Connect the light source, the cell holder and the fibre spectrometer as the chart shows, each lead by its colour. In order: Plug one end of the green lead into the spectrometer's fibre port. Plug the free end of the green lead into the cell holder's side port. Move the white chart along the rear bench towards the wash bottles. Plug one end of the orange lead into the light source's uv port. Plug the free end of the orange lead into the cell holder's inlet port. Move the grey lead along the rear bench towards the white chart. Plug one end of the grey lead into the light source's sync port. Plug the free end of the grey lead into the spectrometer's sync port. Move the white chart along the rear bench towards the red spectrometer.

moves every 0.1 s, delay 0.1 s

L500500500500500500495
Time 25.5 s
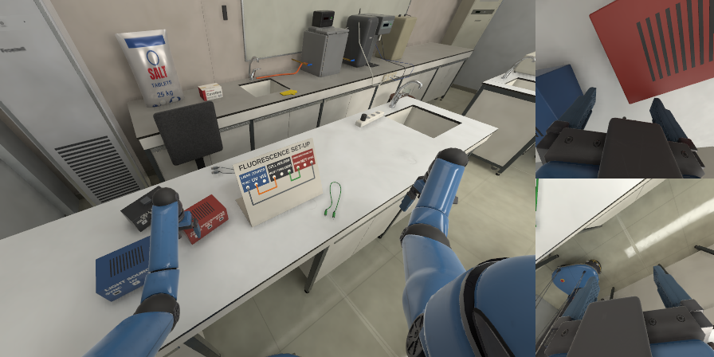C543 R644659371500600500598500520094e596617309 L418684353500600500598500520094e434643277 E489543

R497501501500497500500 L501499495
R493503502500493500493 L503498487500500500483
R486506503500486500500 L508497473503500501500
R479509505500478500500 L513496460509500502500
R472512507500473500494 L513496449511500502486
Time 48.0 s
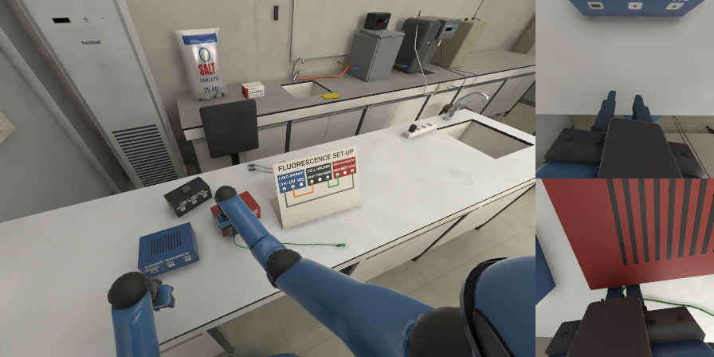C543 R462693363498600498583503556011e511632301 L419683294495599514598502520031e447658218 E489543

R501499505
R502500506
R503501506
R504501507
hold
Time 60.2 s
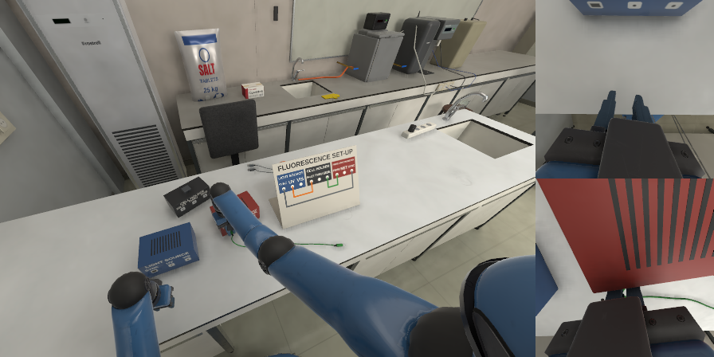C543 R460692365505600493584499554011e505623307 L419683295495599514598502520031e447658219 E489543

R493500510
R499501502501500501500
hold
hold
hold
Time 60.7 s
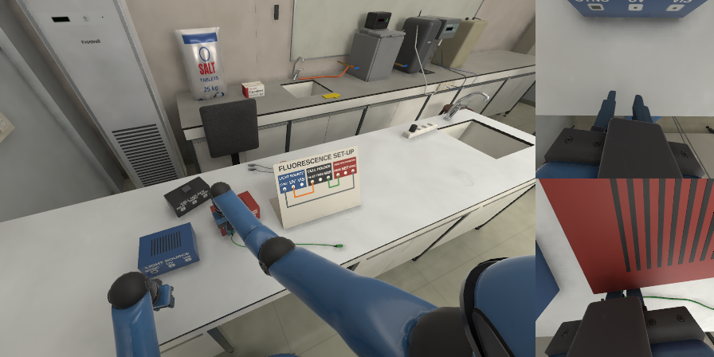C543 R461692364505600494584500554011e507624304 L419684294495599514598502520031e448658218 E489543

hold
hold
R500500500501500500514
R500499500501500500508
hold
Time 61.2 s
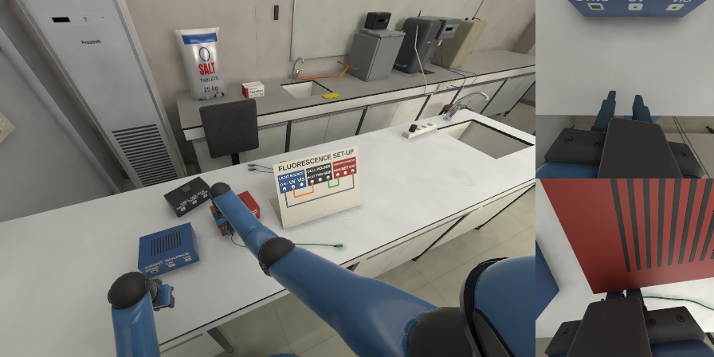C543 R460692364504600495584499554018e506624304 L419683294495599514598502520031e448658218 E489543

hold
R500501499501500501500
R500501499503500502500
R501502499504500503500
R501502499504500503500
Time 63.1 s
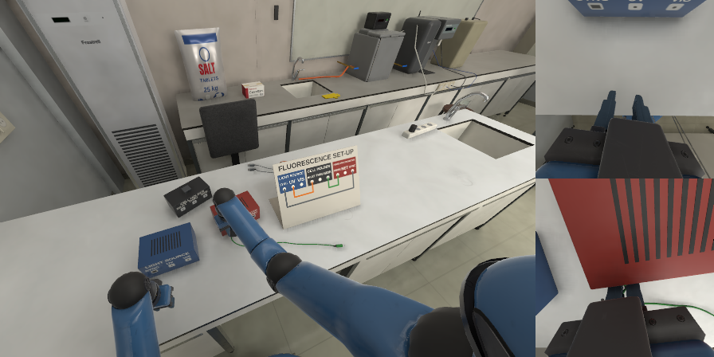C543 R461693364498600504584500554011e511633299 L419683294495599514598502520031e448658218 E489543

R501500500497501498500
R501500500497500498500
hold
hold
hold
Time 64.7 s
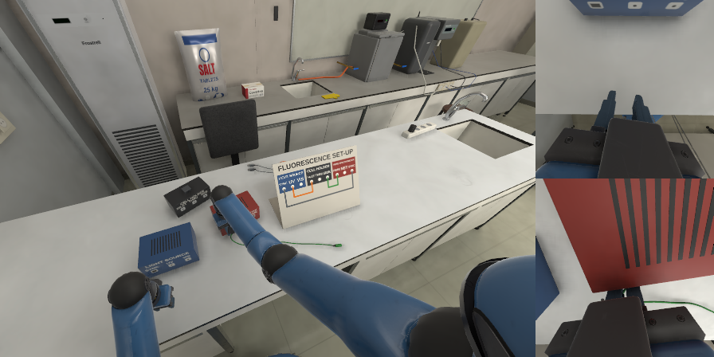C543 R460693365501600500585499553011e508628303 L419683295495599514598502520031e447658219 E489543

hold
R498501504
R500501501501500501520
hold
hold
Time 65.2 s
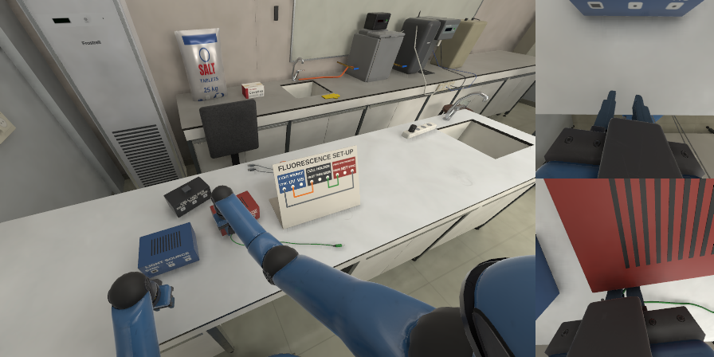C543 R460693364500600501585500553011e509630301 L419683294495599514598502520031e447658218 E489543

hold
hold
hold
R500499499
R500495498
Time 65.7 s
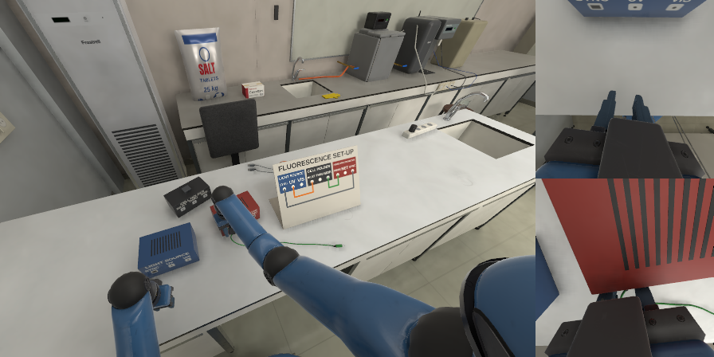C543 R460693365500600501585500553031e509630301 L419683294495599514598502520031e448658218 E489543

R502490497
R508484494500501500500
R516480490500502500500
R528483485501504500500
R539488480501505500500
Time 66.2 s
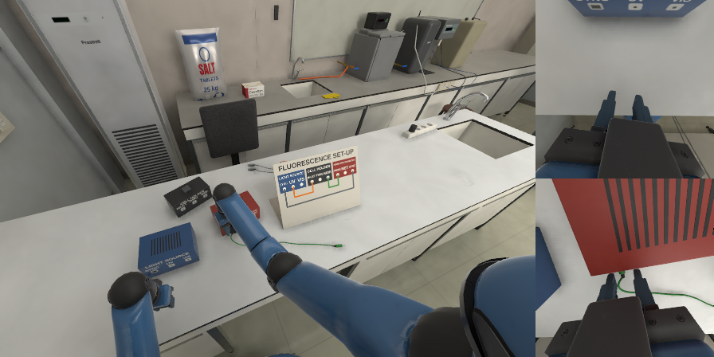C543 R465685361499600502586500551031e515637295 L419683294495599514598502520031e448658218 E489543

R547495477501506501500
R551501476501506501500
R552505476502506501500
R552506476504507501500
R551505475504507501500
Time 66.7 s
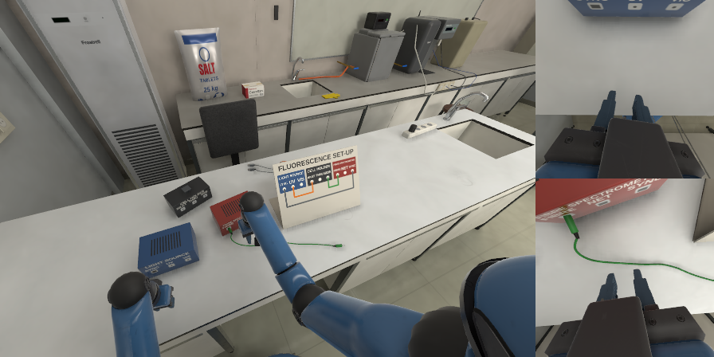C543 R491684349497600506591500541031e533652277 L419683294495599514598502520031e447658218 E489543

R550503475504506501500
R552504474503506501500
R553505473502507500500
R553505473501507499500
R552505474500506499500
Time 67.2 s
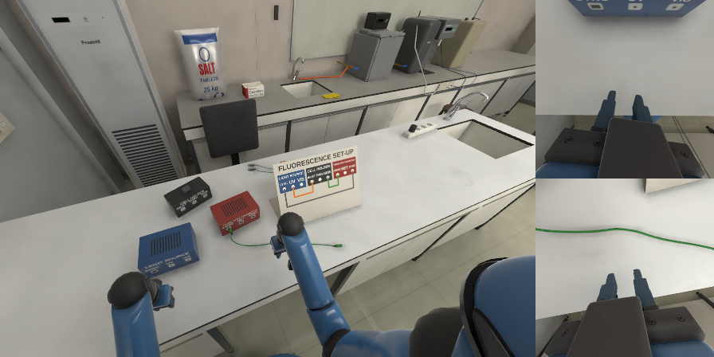C543 R519687334496599513596500529031e547658255 L419683294495599514598502520031e447658218 E489543

R549504475499506499500
R543503477498506499500
R532503483498504499500
R520503489499502499500
R510502495
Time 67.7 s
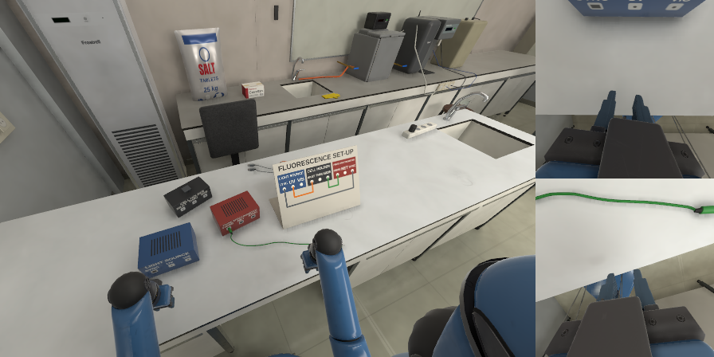C543 R541688323498599511598500521031e550659242 L419683294495599514598502520031e447658218 E489543

hold
hold
hold
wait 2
R501499500
hold
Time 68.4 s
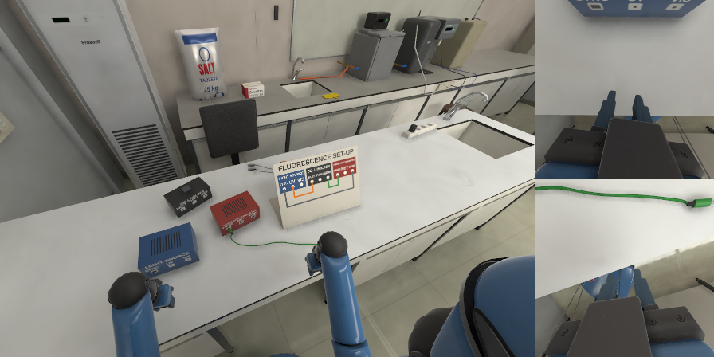C543 R543689322498599511598499520031e550658241 L419683294495599514598502520031e447658218 E489543

R501500500
hold
hold
B500500499
B500499494
B500499485
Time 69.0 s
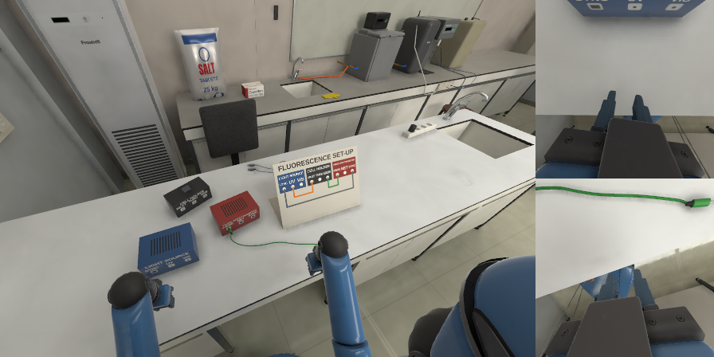C543 R543689322498599511598499520031e551658241 L419683294495599514598502520031e448658218 E489543

B501498475
B502498465
B503497456
B503496447
B503496439
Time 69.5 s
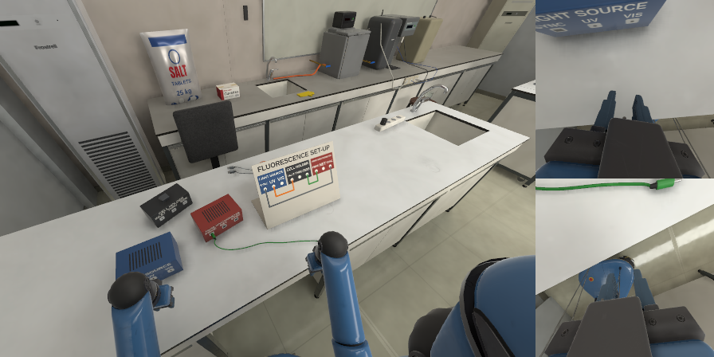C543 R544689322498599511598499520031e551658241 L419684294495599514598502520031e448658218 E489543

B503496433
B504495428
B504494425
B504494422
B503495422
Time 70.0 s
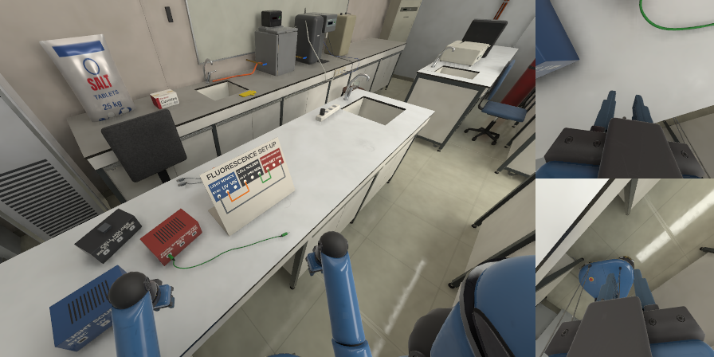C543 R543689322498599511598499520031e550658241 L419683294495599514598502520031e448658218 E489543

B504495422
B504495425
B504495429
B503495433
B503496440
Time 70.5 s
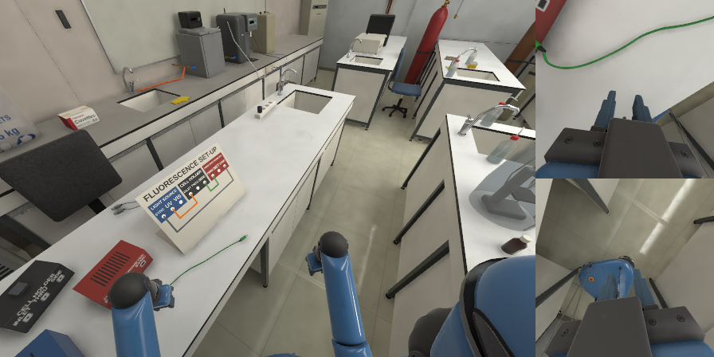C543 R543689322498599511598499520031e550658241 L419683294495599514598502520031e448658218 E489543

B502496448
B502497456
B502498465
B502499476
B501499486
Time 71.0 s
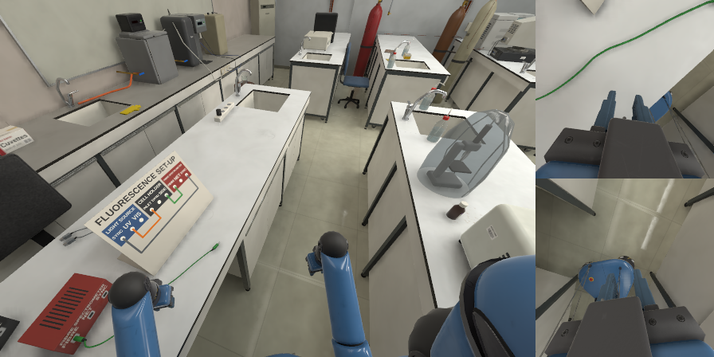C543 R543689322498599511598500520031e550658241 L419683294495599514598502520031e447658218 E489543

hold
hold
hold
hold
hold
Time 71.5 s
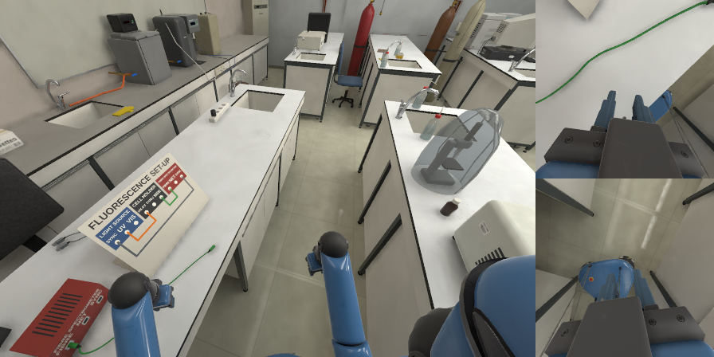C543 R543689322498599511598499520031e550659241 L419683294495599514598502520031e447658218 E489543

hold
L503501507500503500500
L506502516501506500500
L511504527500511500500
L516505536499516500500
L519505544498519500500
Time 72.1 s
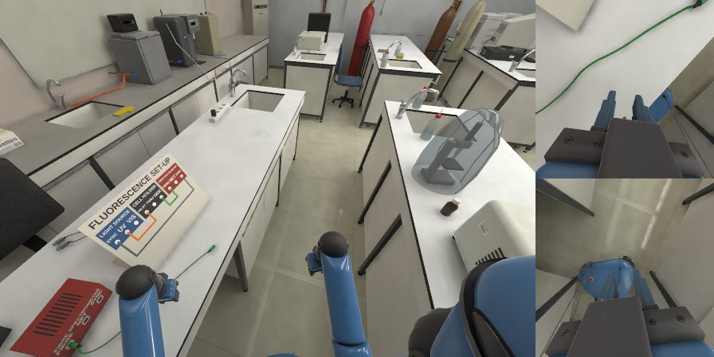C543 R543689322498599511598499520031e550659241 L423685303497599514600502507031e444659227 E489543

L520506547496520500500
L521507548495521500500
L521507547494521500500
L520508547495521500500
L518508547497521500500
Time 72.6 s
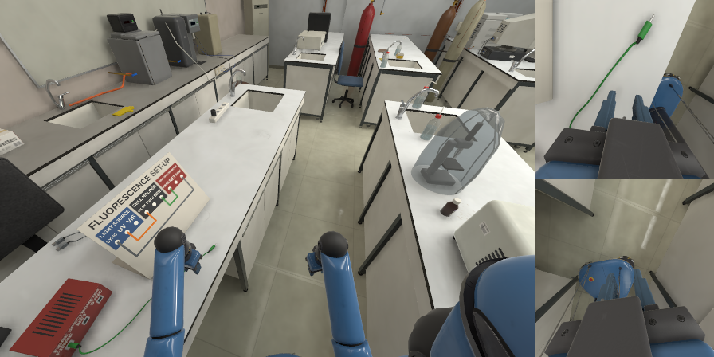C543 R543689322498599511598499520031e550658241 L434689329500600505595501469031e442655253 E489543

L516509545497520500500
L515508540498517501500
L511506530499512501500
L506504519500508501500
L502502509500504500500
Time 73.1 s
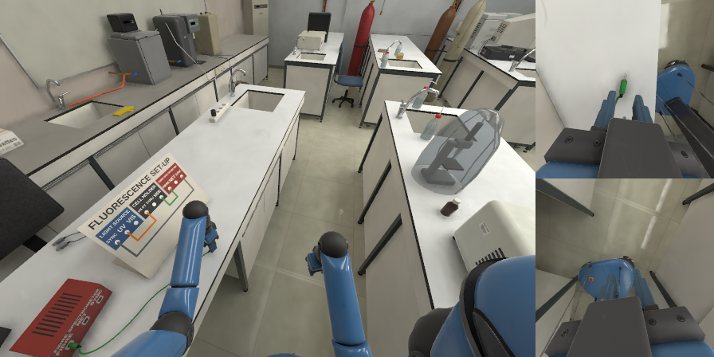C543 R543689322498599511598499520031e550658241 L442693349500600500581500441031e443647271 E489543

hold
hold
hold
L498510496501498500500
L495520493501496500500
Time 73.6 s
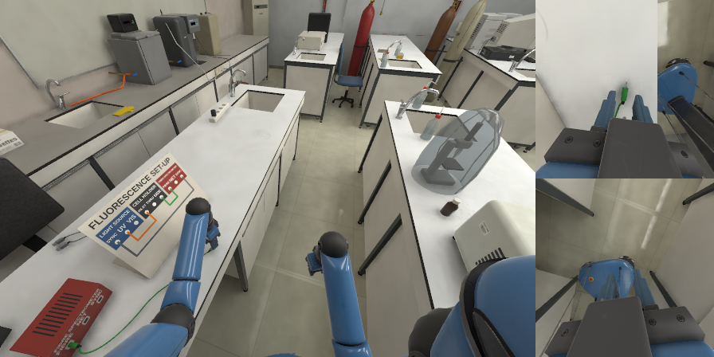C543 R543689322498599511598499520031e550659241 L442694351500600500580500440031e443647271 E489543

L496521495500497500500
L498515499
L499508499
L500505500
L500505500500500500469
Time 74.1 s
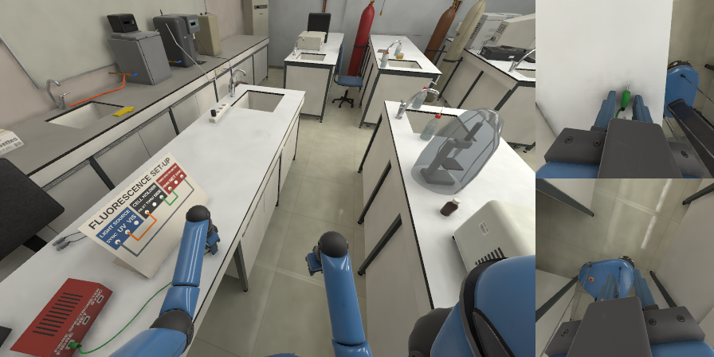C543 R543689322498599511598499520031e550659242 L441701350500600500582500442031e443648270 E489543

hold
hold
hold
L499505500
hold
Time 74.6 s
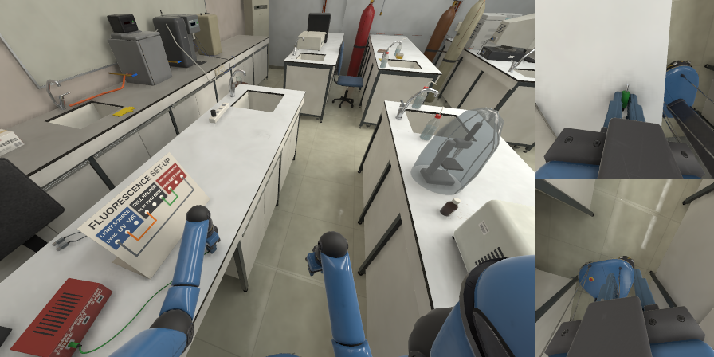C543 R543689322498599511598499520031e550659242 L441701350500600500582500442011e443648270 E489543

hold
hold
L498500500
L497493499
L495481495500498500500
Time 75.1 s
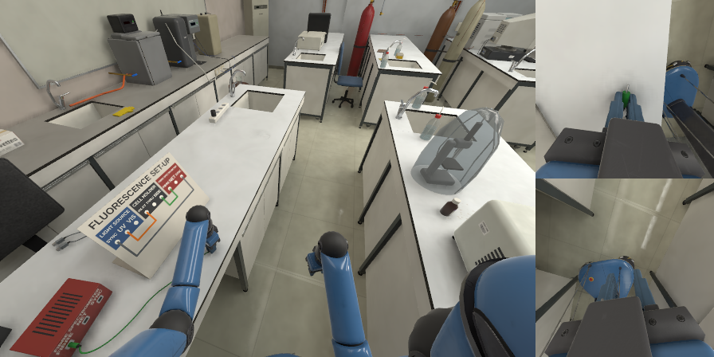C543 R543689322498599511598499520031e550659241 L441701349500600500582500442011e443649269 E489543

L492472487500494500500
L484472474500489500500
L474477462501485500500
L465485453504481500500
L461491449507479501500
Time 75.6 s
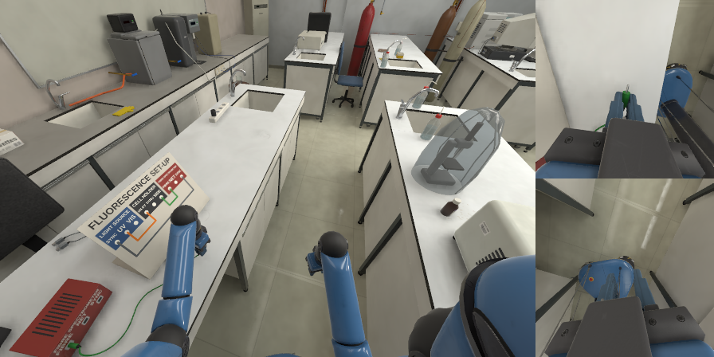C543 R543689322498599511598500520031e550658241 L431688336500600503591501459011e440654255 E489543

L461493449507478501500
L463491450506478501500
L464490451505479502500
L464490451504479502500
L464492451503478502500
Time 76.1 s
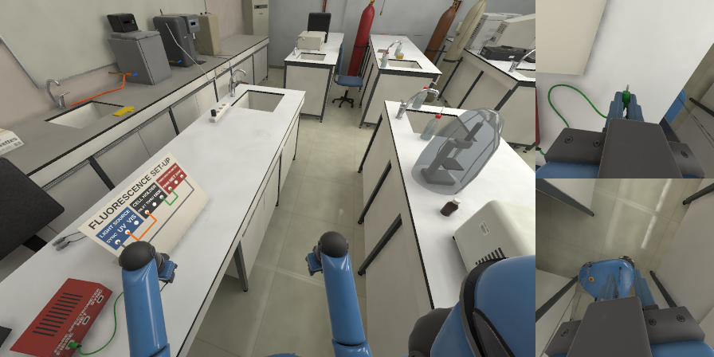C543 R543689322498599511598499520031e550658241 L411683309495599515600506499011e442659231 E489543

L463493451502478502500
L463493452502478502500
L462492453502478502500
L459493453502478503500
L456493452501478503500
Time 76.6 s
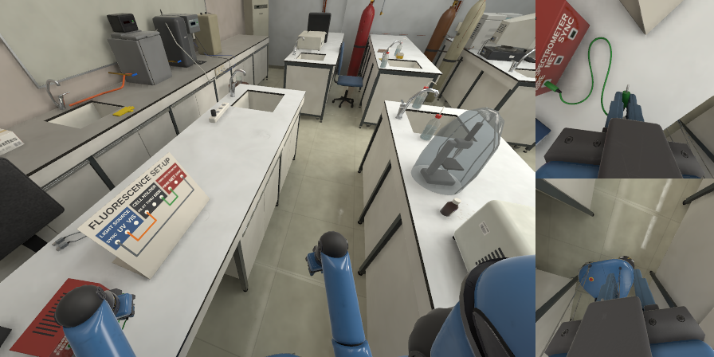C543 R543689322498599511598499520031e550658241 L391679282486598517592507539011e449659222 E489543

L454491455500478503500
L453490461501478503500
L448491468501478503500
L444492473501478502500
L442492476501478500500
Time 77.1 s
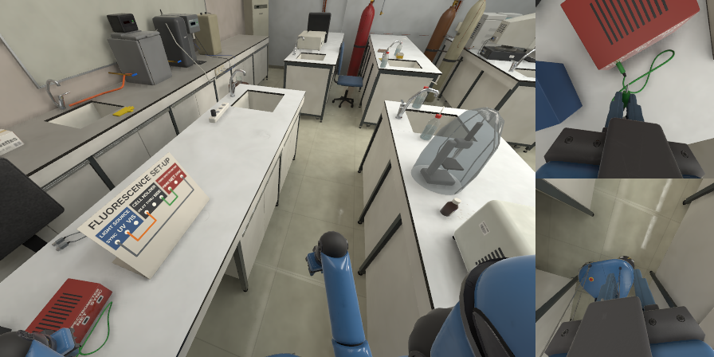C543 R543689322498599511598499520031e550658241 L364674261476596511568508573011e439659229 E489543

L443494478502478499500
L444496486502478497500
L445498497503479495500
L447499514502479493500
L450499527501479491500
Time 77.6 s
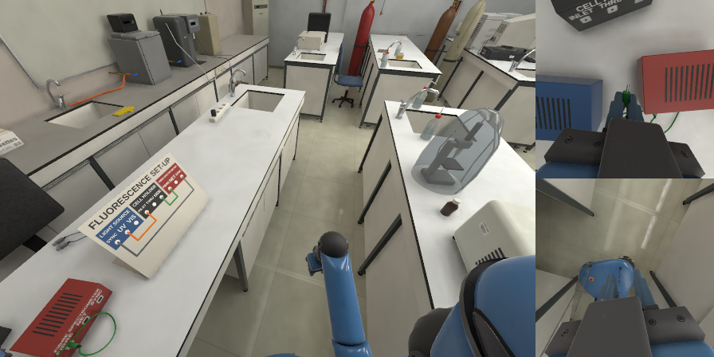C543 R543689322498599511598499520031e550658241 L334672255479598506533501594011e411652236 E489543

L456502529500482488500
L461505526498484486500
L468511522498486490500
L475518519499489495500
L481527515500492499500
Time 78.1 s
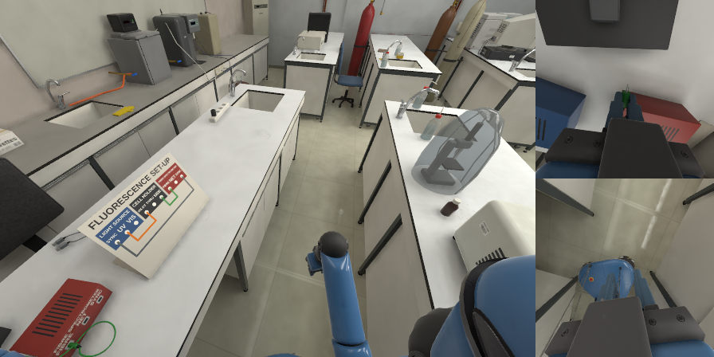C543 R543689322498599511598499520031e551658241 L314677268500600500502500600011e387636245 E489543

L485533512501494501500
L489531508501496501500
L493522506500497501500
L495513504
hold
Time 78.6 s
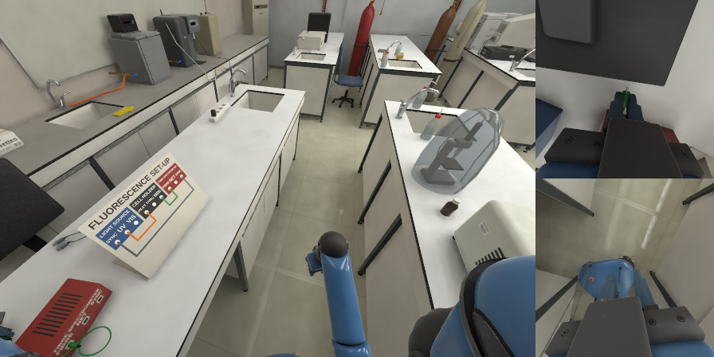C543 R543689322498599511598499520031e550658241 L307691274500600500493500600011e382631248 E489543

hold
hold
L497503500
L495504501
L496503501501500501500
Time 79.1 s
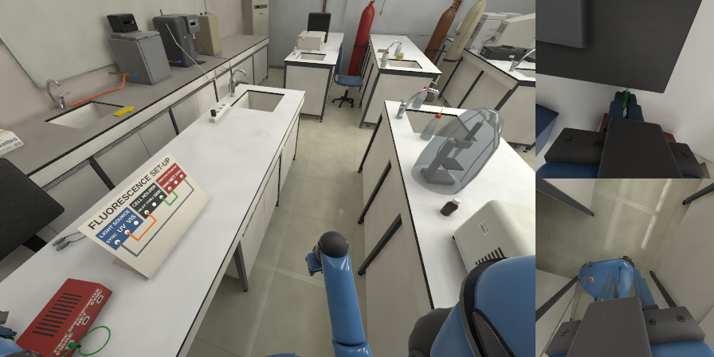C543 R543689322498599511598499520031e550659241 L306692274500600500493500600011e381630248 E489543

hold
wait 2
L499501501
hold
L498501500500499500500
L496502499
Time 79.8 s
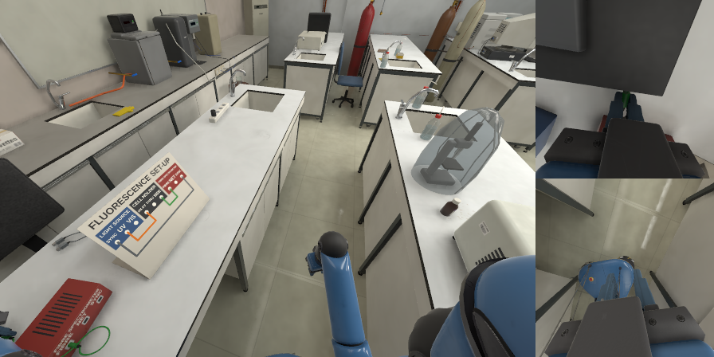C543 R543689322498599511598499520031e550658241 L306692274500600500493500600011e381630248 E489543

L494502499499499500500
L494501500
L495500500
L494500500
L494501500
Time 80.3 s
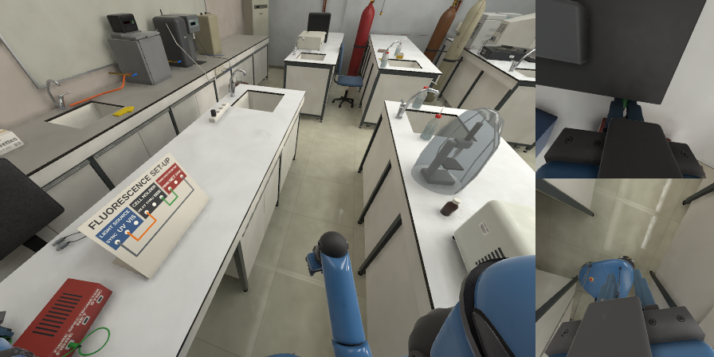C543 R543689322498599511598499520031e550658241 L303693274500600499492501600011e378627249 E489543

L495502499
L494502500
L493502500
L492502500
L493502500
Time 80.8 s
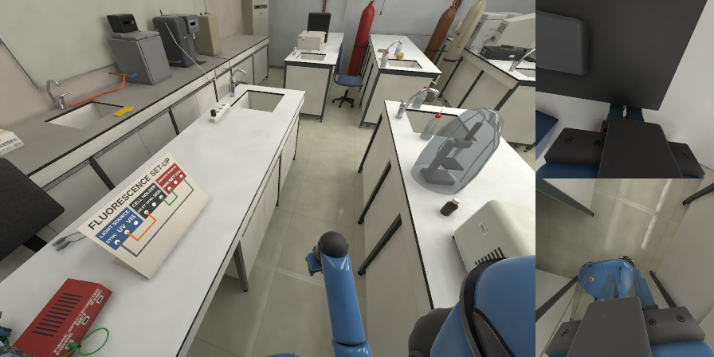C543 R543689322498599511598500520031e550659241 L301693273501600499492501600011e375624249 E489543

L492502500
L490502500
L488502500
L489502500501500501500
L498502500500500500500
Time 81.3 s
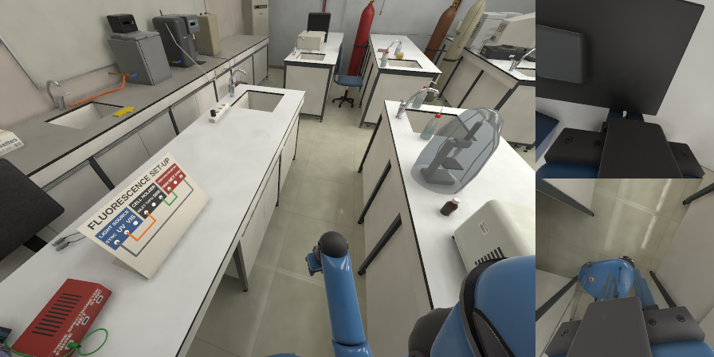C543 R543689322498599511598500520031e549658241 L299693273502600500492501600011e372620250 E489543

L498502501500500501500
hold
L497502500
hold
hold
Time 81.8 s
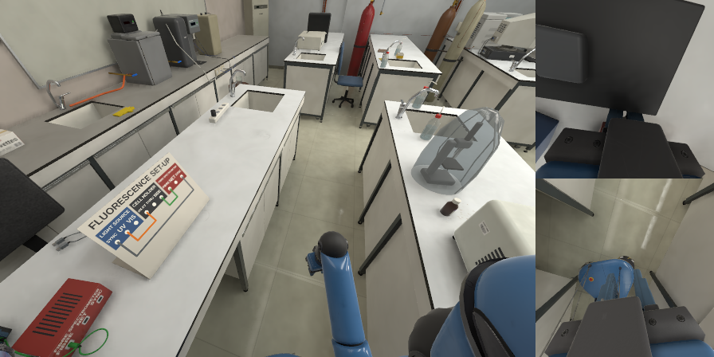C543 R543689322498599511598500520031e550659241 L299693273501600499492501600011e373621250 E489543

L497502500501500501500
L498502500500500501520
hold
hold
hold
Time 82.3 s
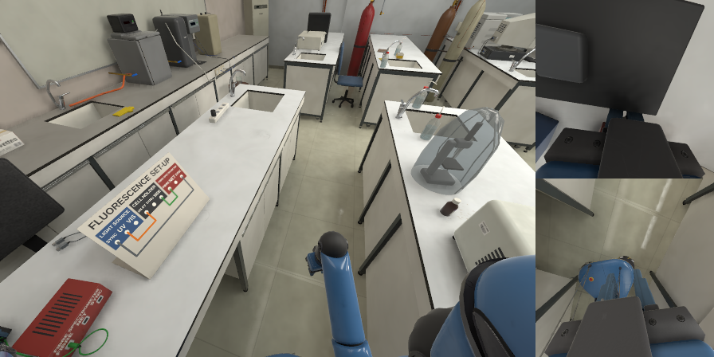C543 R543689322498599511598499520031e550658241 L299693273500600499492501600016e374622249 E489543

hold
hold
L501497500
L503489500
L506481500
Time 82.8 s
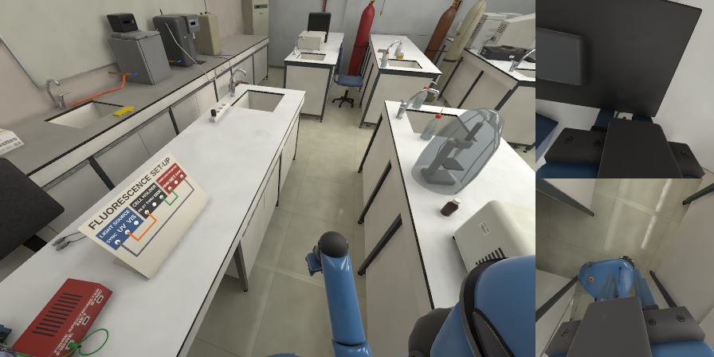C543 R543689322498599511598499520031e550658241 L300691273500600499492501600031e375623249 E489543

L507475500
L506472500
L505471500
L504472500
L502483499
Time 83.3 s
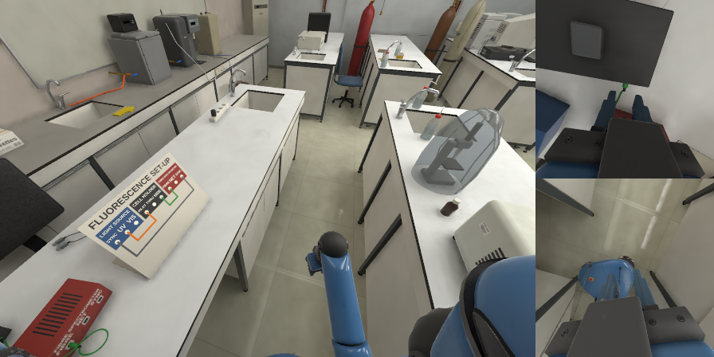C543 R543689322498599511598499520031e550658241 L303676273500600500492500600031e378627249 E489543

hold
L500500500
hold
L499499501501500500504
L498494507502498501500
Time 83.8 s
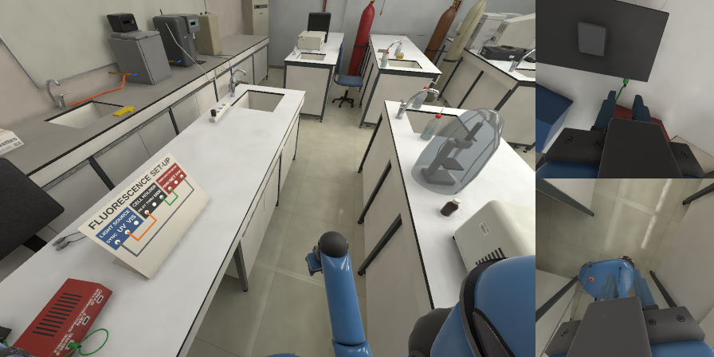C543 R543689322498599511598499520031e551658241 L303675273500600500492500600031e378626249 E489543

L497489516504496501503
L494479530507493501500
L493471541509490502500
L495465549511488502500
L498462553512487500504
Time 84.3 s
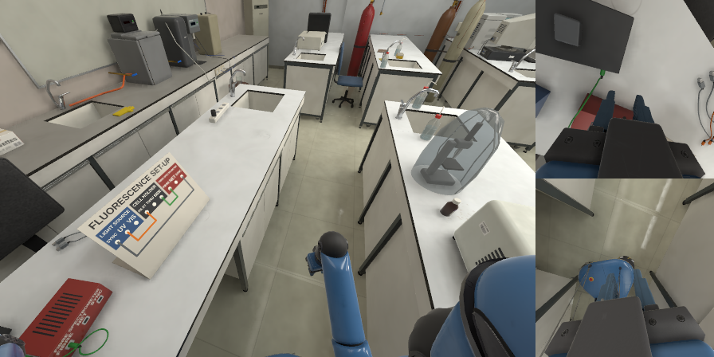C543 R543689322498599511598499520031e551658241 L300662291496599514476486596034e375620254 E489543

L502461555513486498500
L507462557513486496506
L511464556513487494500
L515465555514487492509
L520470553513486490500
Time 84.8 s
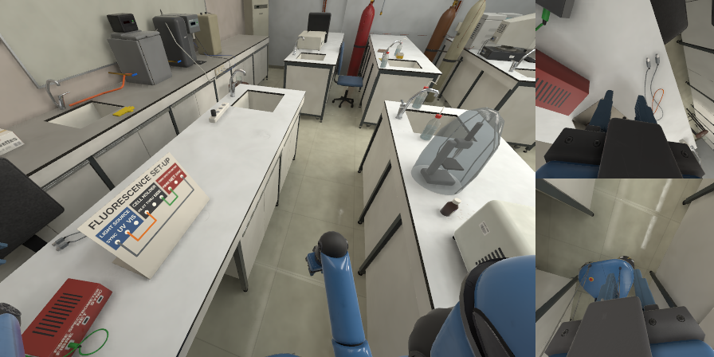C543 R543689322498599511598499520031e550658241 L304642322499593536451468581043e373610265 E489543

L526473551512486487500
L534476549511487484500
L540479548510487482505
L543482546508488480500
L544486542507489479500
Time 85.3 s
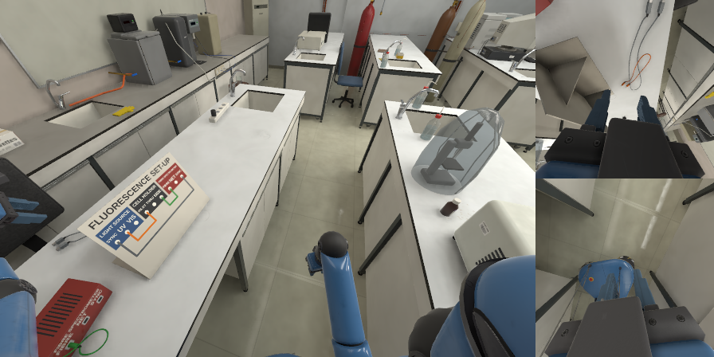C543 R543689322498599511598499520031e550658241 L324629350515583554423475559048e377607274 E489543

L543490537505490479500
L542494532503491478504
L540498528501492479500
L538502524499493481500
L535504519499494482500
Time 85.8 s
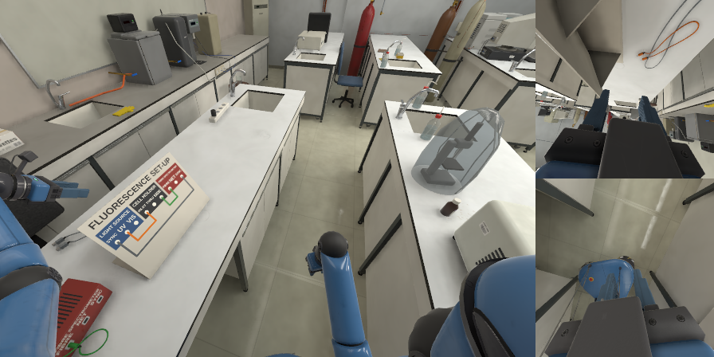C543 R543689322498599511598499520031e550658241 L347627367535571562410506544052e383610280 E489543

L532504515498495483503
L531506512497496483500
L532508510496496483500
L531508509496496483500
L529507508496497484500
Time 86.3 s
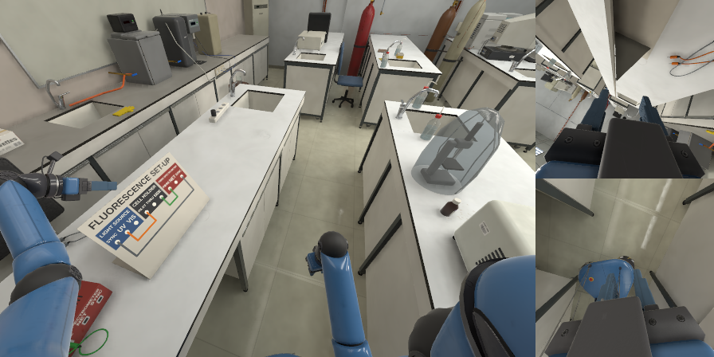C543 R543689322498599511598499520031e550658241 L364631374551561561414538534055e389614283 E489543

L521506506497498488500
L513504505498498492505
L506502502
L502500500
L500499500500500500497
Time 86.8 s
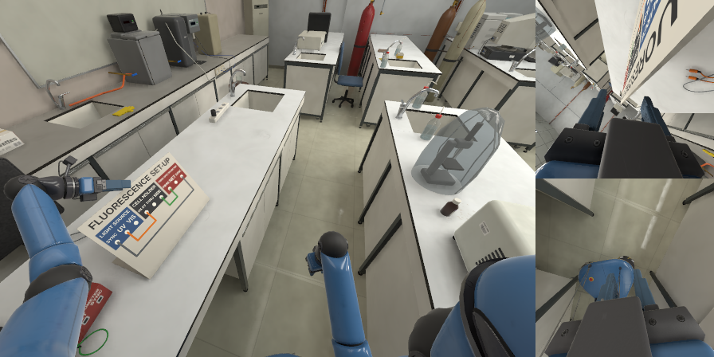C543 R543689322498599511598499520031e550658241 L371633376557556561419550530060e391616283 E489543

hold
hold
hold
hold
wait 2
L498500499
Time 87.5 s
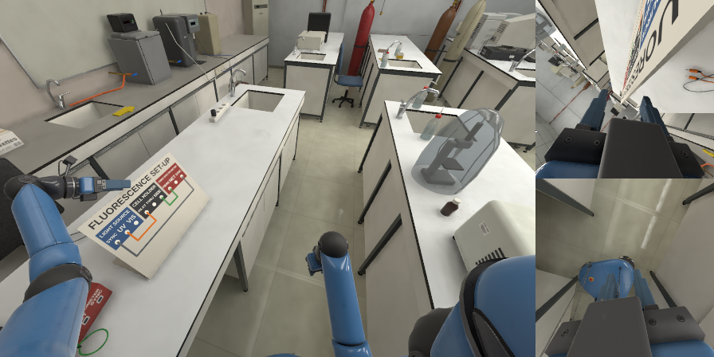C543 R543689322498599511598499520031e550658241 L371632376557556561419550530057e391616283 E489543

L496502500500501500497
L496504503500501500507
L498506506500500500490
L503509509
L508511512500500500490
